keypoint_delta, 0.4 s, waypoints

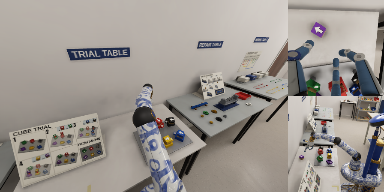R 41 539 705, 6 95 32, 99 -1 -14, 54, tips 0 -71 147, 15 8 147, -15 9 147. Base. Camera 678, 0 50 87, 100 0 0

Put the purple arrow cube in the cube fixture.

R446552527505493521512494508t500500500i500500500m499500500 B500500500
